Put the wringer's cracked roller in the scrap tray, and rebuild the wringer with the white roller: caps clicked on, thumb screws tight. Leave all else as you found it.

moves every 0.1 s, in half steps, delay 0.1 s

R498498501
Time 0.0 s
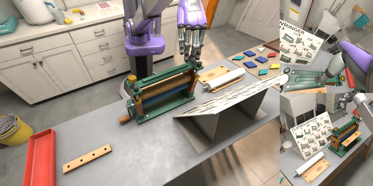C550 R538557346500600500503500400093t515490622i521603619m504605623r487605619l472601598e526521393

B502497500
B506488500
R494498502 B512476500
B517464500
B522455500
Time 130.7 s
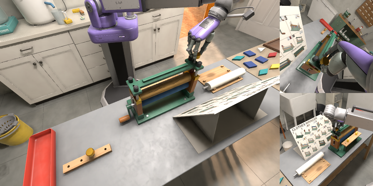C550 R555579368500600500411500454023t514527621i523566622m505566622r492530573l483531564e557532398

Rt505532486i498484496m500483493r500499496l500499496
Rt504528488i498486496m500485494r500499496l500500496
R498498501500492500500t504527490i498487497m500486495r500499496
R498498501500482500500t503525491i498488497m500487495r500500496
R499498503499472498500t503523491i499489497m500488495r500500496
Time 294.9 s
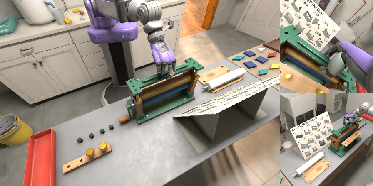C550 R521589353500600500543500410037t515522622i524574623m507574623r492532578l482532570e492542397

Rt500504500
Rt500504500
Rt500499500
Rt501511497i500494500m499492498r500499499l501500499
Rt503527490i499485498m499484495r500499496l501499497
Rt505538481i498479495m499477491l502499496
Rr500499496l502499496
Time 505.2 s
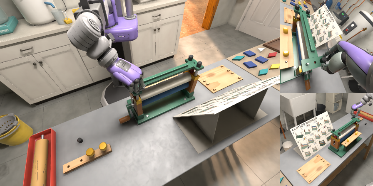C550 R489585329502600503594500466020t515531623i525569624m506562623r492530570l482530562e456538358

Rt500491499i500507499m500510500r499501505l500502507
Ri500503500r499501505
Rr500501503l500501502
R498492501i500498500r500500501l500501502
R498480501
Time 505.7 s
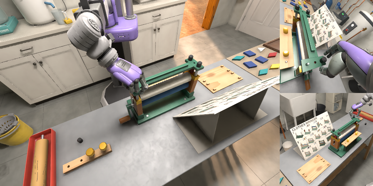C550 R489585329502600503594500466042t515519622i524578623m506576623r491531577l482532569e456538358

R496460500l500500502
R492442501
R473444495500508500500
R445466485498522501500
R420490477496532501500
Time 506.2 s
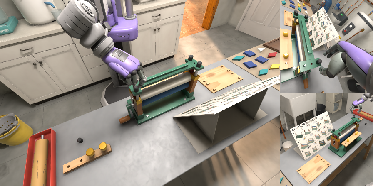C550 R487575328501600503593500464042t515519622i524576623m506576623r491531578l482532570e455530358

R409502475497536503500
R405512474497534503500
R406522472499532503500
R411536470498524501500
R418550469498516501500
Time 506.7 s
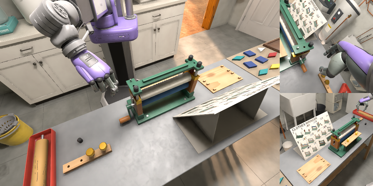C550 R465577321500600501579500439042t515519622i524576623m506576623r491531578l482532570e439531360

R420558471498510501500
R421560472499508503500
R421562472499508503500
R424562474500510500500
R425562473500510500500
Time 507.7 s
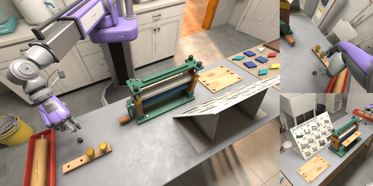C550 R426608305500600500567500426042t515519622i524576623m506576623r491531578l482532570e409557348

R476550494
R484550498499502503500
R491548499
R498550501
R500548500
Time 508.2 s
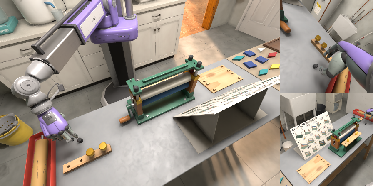C550 R419622303500600500565500424042t515519622i524576623m506576623r491531578l482532570e404569346

R500548500
R498542501
R497534503
R497520503
hold
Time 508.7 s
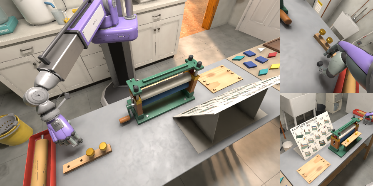C550 R419634303500600500565500424042t515519622i524576623m506576623r491531578l482532570e404579345

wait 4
R501498502
hold
hold
R499500503
R499506503
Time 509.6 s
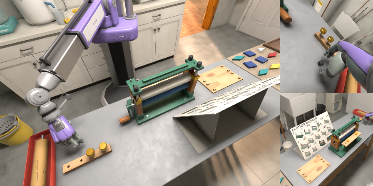C550 R419635303500600500565500424042t515519622i524576623m506576623r491531578l482532570e404580346

R499512503
R501518502
R500520500
R500518500
R500516500
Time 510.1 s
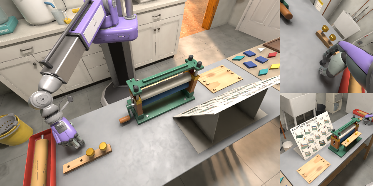C550 R419639303500600500565500424042t515519622i524576623m506576623r491531578l482532570e404583346

hold
hold
hold
Rt500501500i500498500m500498500
Rt500504500i500494500m500494500
hold
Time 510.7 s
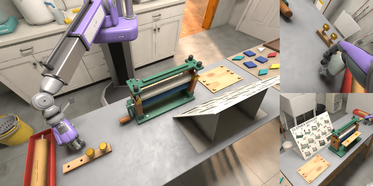C550 R419641303500600500565500424040t515519622i524575623m506575623r491531578l482532570e404585345

Rt500504500i500494500m500494500
Rt500504500i500494500m500494500
Ri500494500m500494500
Rt500504501i500494500m500494500
Rt500504500i500494499m500494500
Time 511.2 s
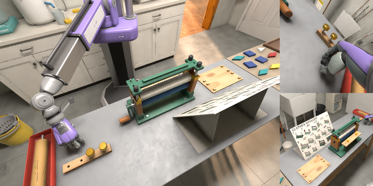C550 R419641303500600500565500424023t515526622i524564623m506564623r491531578l482532570e404585345

Rt500505500i500495499m500494500
Rt500505500i500496499m500494500
Rt500505500i500499500m500494500
Rt499500500m500500499
Rm500500499
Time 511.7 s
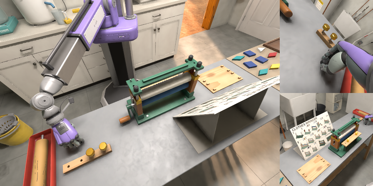C550 R419641303500600500565500424014t515529623i524559622m506558624r491531578l482532570e404585345

Rt500500499i500497499
Ri500495499
hold
Rt500507499i499502501m500498499
Rt501512497i499500500m500495498r500499496l501500498
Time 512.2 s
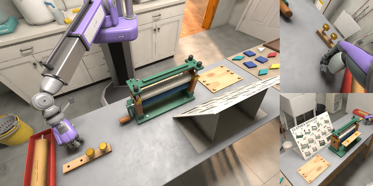C550 R419641303500600500565500424015t515528622i525556622m506559623r491531578l482532570e404585345

Rt501511497m500496498l502499496
Rt501510497i499496499m499494498r500499496
Rt501511497i499495499m499493497r500499496l502499496
Rt501512496i499494498r500499496l501499496
Rr500499496l501499496
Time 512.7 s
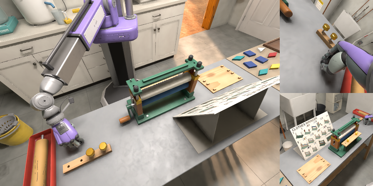C550 R419641303500600500565500424012t515531622i524558622m506559623r492530574l483531564e404585345

Ri499495499r500499496l501499496
R499488503m500493497r500499496l501500497
R499476503r500499496
R499460503t500511497r500499496l500501499
R501448504
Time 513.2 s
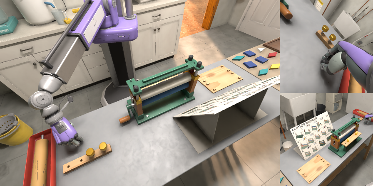C550 R419638303500600500565500424011t515531622i524557622m507559623r492528568l484530559e404583346

R504432505500496500500r500500496l500501499
R507420506500494500500
R509406507500494500500
R510398509499494498500t501514495m499492496r500501498
R512394508501492497500t501515495i498495499m499491496r500501498
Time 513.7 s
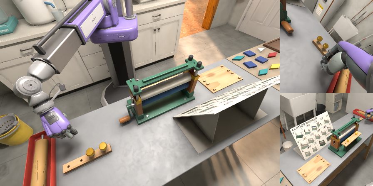C550 R421618304499600500567500426012t515531622i524557622m507559623r492528565l483531557e405568346

R513396506502492499500t501517493i498494498m499490495
R515398505500492500500t501517494r500500498
R519400510500494500500i499493498
R530404516500492500500
R542412525500490500500
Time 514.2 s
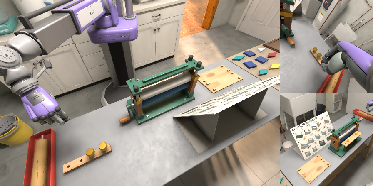C550 R425592306500600500572500430011t515532622i523557622m506558623r492529565l483531557e407546347

R557432536499488498500
R570452548501486497500
R577470556502484499500
R578476558500484500500
R581480561500484500500
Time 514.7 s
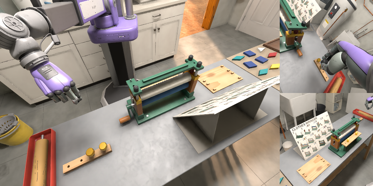C550 R442579316500600500580500439011t515532622i523557622m506558623r492529565l483531557e419533354

R584480562502484499500
R585478560501484497500
R584478558501486497500
R579484555502486499500
R576490552500484500500
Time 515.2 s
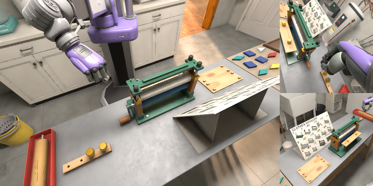C550 R464574332500600500587500451011t515532622i523557622m506558623r492529565l483531557e435529366

R571500546499482498500
R567508541501482497500t499513496i499495499m500492497
R559512531501484497500t500515495i499494498m500491496
R547512523502486499500t500516494
R527516515t501514495i499495499
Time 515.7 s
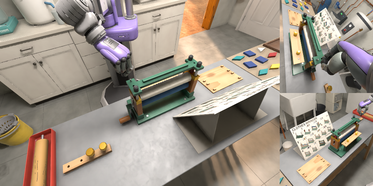C550 R482575342500600500594500465011t514531622i523557622m506559623r492529565l483531557e451530373

R512522508t500511497i499497499m499493497
R501522504499500498500
R501518502
hold
hold
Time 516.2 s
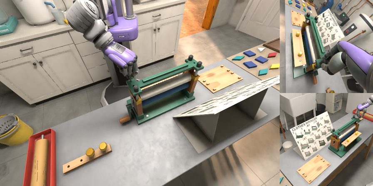C550 R484580343500600500594500466011t514531622i523557622m505559623r492529565l483531557e452534373

hold
hold
hold
R496498501
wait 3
R498500501
R498500501498500501500
R498500501496500500500
R499500503494500500500
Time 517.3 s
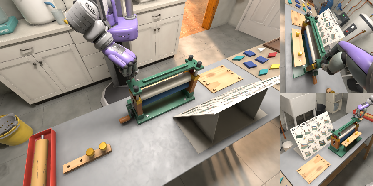C550 R484580343500600500594500466011t514531622i523557622m505559623r492529565l483531557e452534374

R499500503493500498500
R501500502491500499500
R501502502491500499500
R501504502494500500500
R499502503496500500500
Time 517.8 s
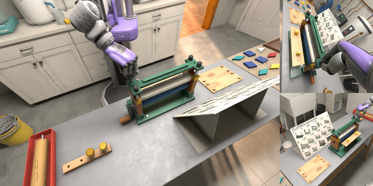C550 R484581343500600493594497466011t514531622i523557622m505559623r492529565l483531557e452535377

R499500503
hold
hold
R501500502
hold
R501500502
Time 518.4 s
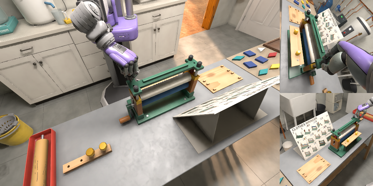C550 R485582343500600491594497466011t514531622i523557622m505559623r492529565l483531557e452536378

R499500503
R499502503
R497502503
R498504501
R498504501
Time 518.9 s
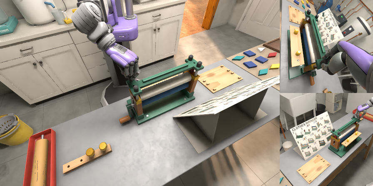C550 R485582343500600491594497466011t514531622i523557622m505559623r492529565l483531557e453537378

R498504501
Rt502511497
hold
hold
R499500503t501516494i499494498m500490495
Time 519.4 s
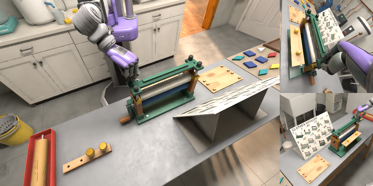C550 R485583343500600491594497466011t514531622i523557622m505559623r492529565l483531557e453538378

R499502503t501517494i499493498
R499506503t501519493i499491497m500488495
R498506501
R498506501
R498504501
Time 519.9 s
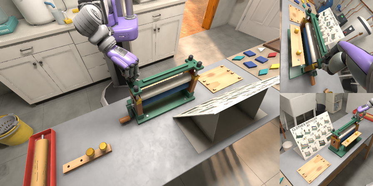C550 R485585343500600491594497466010t514532622i524556621m506558623r492529565l483531557e453539378

R496504501
R496504501
R498506501
R498508501t503521492m499486493
R500510500t504524491i498491497m499484493
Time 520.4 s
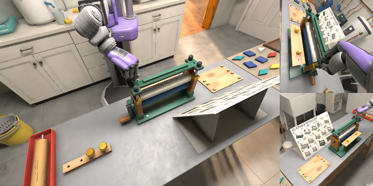C550 R485586343501600491594496466010t513532622i524555621m506558623r492529565l483531557e453540378

R501510502t505526489i497490496m499483492
hold
Rt505527489
Rm500484492
hold
Rt505524490i499492497m499486493
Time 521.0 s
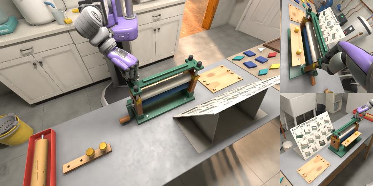C550 R485586343501600491594497466009t513532622i523555621m506558623r492529565l483531557e453540378

R498506501t504519494i499495499m498488495
R498504501t504515495i500497499m498490495
R498500501t503511496i499498499m500491496
Rt503509498i500498500m499492497
R500498500t503508498i500499500m500493497
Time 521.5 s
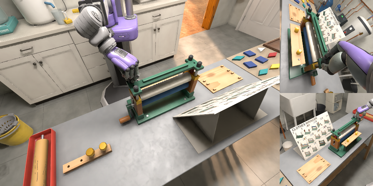C550 R485586343500600491594497466011t514531622i524556621m506558623r492529565l483531557e453540378

R501496502t503507498r499501499l501500502
R499496503t502507498i500501500m500494497r499501500l500500503
R499494503t502507498m499495498r499501502l500500504
R499492503r500500502l500500505
R501492502r500500502
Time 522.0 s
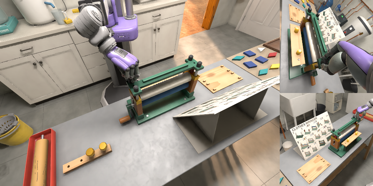C550 R485585343500600492594497466013t514530622i524557622m506559623r492529567l483531559e453539378

Rt502507499m500495498r500500501l501500503
Rr500500501l501500503
R499494503
hold
Rt501506498m500497499
R499498503t500502500m500499500l500501500
Rt500499500m500501500l500500499
R499500503i500501500
Rt500499500m500501500
Ri500502501m500501500l500500501
Rt500497500i500504501m500503500
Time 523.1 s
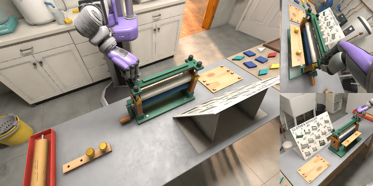C550 R485585343501600491594497466016t514527623i524558622m506559624r492529570l483531562e453539378

Rt501496499i500509501m500508499r500501503l500501502
Rt501494499i500511501m500510500l500501504
Rt501493499i500512500m500511500r500501503l500501504
Ri500509500m500508500r499501503l500500504
Rt500498499r499501503l500500504
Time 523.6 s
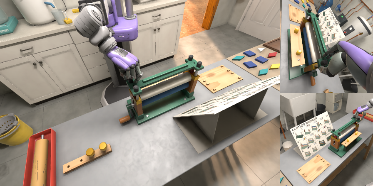C550 R485585343500600491594497466039t515519622i524573623m506573623r492531574l482531566e453539378

Rt500501500r500501503l500501504
R497496503t500502500i500500499r500500502
R497486503t500498500i500503500m500503500
R499472503t500494500i500506500m500506500
R497448499
R490434491500502500500
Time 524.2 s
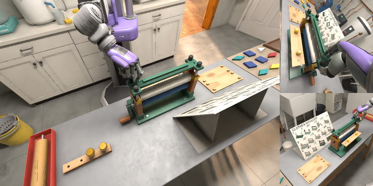C550 R485583343501600491594497466045t515517622i524578623m506578623r491531578l482532570e453537378

R470448471502512499500t500499500
R448474449506524500500
R432494430510532498500
R429504420510534498500
R431516415508532499500
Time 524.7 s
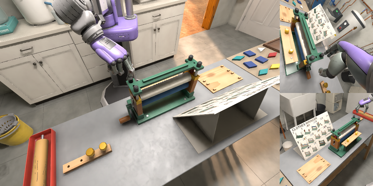C550 R477573334500600496588498453051t515514622i524581623m506581623r491531578l482532570e447528370

R437528415504530500500
R445540412501526502500
R454548413498520501500
R456552414498518501500
R460556417498520501500
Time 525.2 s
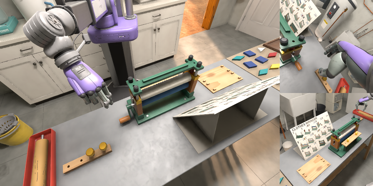C550 R462581312500600500574500433051t515514622i524581623m506581623r491531578l482532570e438534352

R464562422498518501500
R468568433498514501500
R478578453
R488584475
R494574490
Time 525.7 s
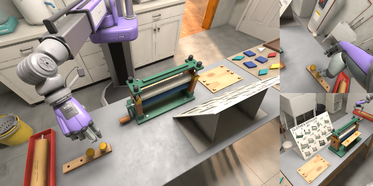C550 R453600292500600501565500424051t515514622i524581623m506581623r491531578l482532570e432552335

R496562495
R497552499
R497548499
R496546501
R495548504
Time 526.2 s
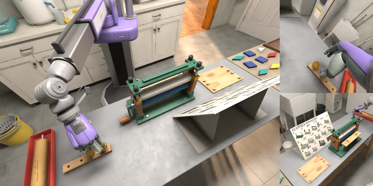C550 R452615291500600500565500424051t515514622i524581623m506581623r491531578l482532570e432563335

R497538503
R499528503
R500512500
hold
hold
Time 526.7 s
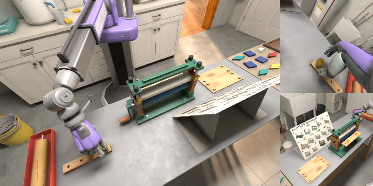C550 R452624291500600500565500424051t515514622i524581623m506581623r491531578l482532570e431571335

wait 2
R500506504
R500514504
R501520504
R503522503
R501522504
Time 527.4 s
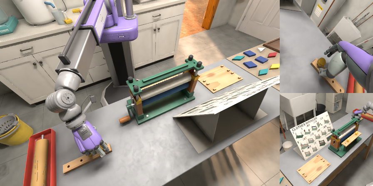C550 R452627291500600500565500424051t515514622i524581623m506581623r491531578l482532570e432573335

R499518503
R497510503
hold
hold
hold
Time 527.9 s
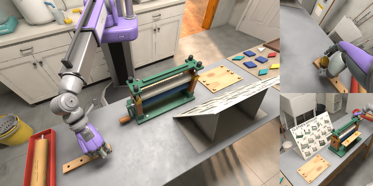C550 R453631291500600500565500424051t515514622i524581623m506581623r491531578l482532570e432577335

Rt500504500i500498500m500496500
Rt500507500i500495500m500492500
Rt500510500i500492500m500490500
Rt500509500i500490500m500489500
Ri500489500m500494500
Rt500505500i500493500m500494500
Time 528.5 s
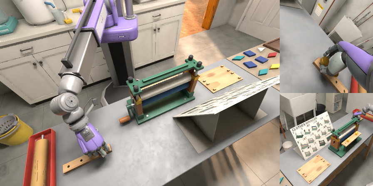C550 R453631291500600500565500424030t515525622i524571623m506568623r491531578l482532570e432577335

Rt500499500i500495500m500498500
Rt501510497i499494499m500494498r500500498l501500499
Rt502521493i498490498m500490496r500499496l501499496
Rt503528489i498487496m499487494r500499496l502499496
Ri498486496r500499496l502499496
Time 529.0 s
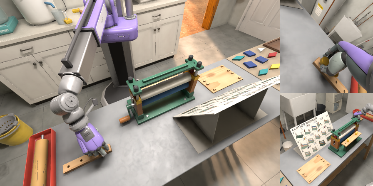C550 R453631291500600500565500424025t515526622i524566623m506565623r491531576l482532567e432577335

Rt503528489i498484496m499485494r500499496l502500496
Rr500499496l501499496
Rr500499496l501499496
Rr500499496l500499496
Rr500499496
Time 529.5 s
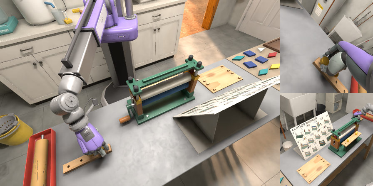C550 R453631291500600500565500424024t515527622i524566623m505565623r492529571l484530561e432577335

Rr500499496l500501498
Rr500500496
hold
R498492501
R498484501r500500497l501500500
R501472502
R501464502
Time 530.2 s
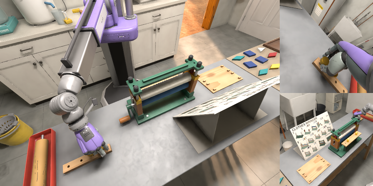C550 R452630291500600500565500424024t515527622i524566623m505565623r492529566l484531557e432576335

R501460502
R501458502
R500450506
R502436510500496500500
R501418513500492500500
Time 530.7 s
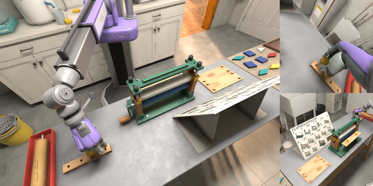C550 R453620292500600500565500424024t515527622i524566623m505565623r492528565l484531556e432567335

R502402510500490500500
R502394510500492500500
R504394511500492500500
R512394519500490500500
R520398529502488499500
